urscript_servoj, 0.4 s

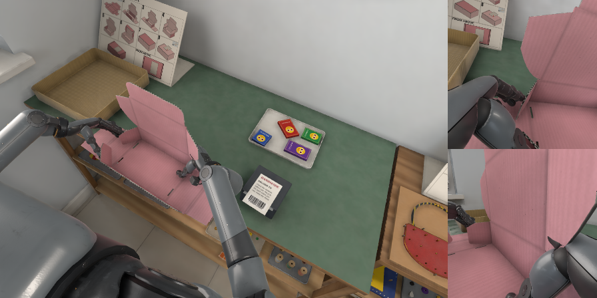R joints 10 32 -39 99 80 -30 -11, 493 11 28, -12 70 -71, 83 46 31, 61, tips 17 8 121, 27 86 125, 6 86 124, -16 86 121. L joints -19 28 3 115 69 -56 14, 446 242 55, -3 -76 -64, -99 -4 9, 95, tips 15 10 123, 28 -100 126, 6 -104 125, -18 -103 121. Torso joints 737. Base. Camera 90 -268 773, 56 18 -81, 39 -92 7
servoj([0.1793, 0.5534, -0.6744, 1.7282, 1.3928, -0.5167, -0.1906]) # right
rq_move(93) # right
set_thumb([0.017, 0.008, 0.121]) # right
set_index([0.027, 0.086, 0.125]) # right
set_middle([0.006, 0.086, 0.124]) # right
set_ring([-0.016, 0.086, 0.121]) # right
servoj([-0.3329, 0.4802, 0.0544, 2.0089, 1.2123, -0.9852, 0.2511]) # left
rq_move(3) # left
set_thumb([0.015, 0.010, 0.123]) # left
set_index([0.028, -0.100, 0.126]) # left
set_middle([0.006, -0.104, 0.125]) # left
set_ring([-0.018, -0.103, 0.121]) # left
set_torso([0.737])
set_base([0.000, 0.000, 0.0000])

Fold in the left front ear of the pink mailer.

servoj([0.1788, 0.5469, -0.6800, 1.7032, 1.4112, -0.5142, -0.2379]) # right
rq_move(67) # right
set_thumb([0.004, -0.002, 0.119]) # right
set_index([0.027, 0.084, 0.124]) # right
servoj([-0.2673, 0.4962, 0.0302, 1.9582, 1.3037, -1.0637, 0.2538]) # left
rq_move(122) # left
set_thumb([0.017, -0.022, 0.126]) # left
set_index([0.027, -0.085, 0.127]) # left
set_middle([0.006, -0.093, 0.125]) # left
set_ring([-0.017, -0.097, 0.121]) # left
set_base([0.000, 0.000, -0.0001])
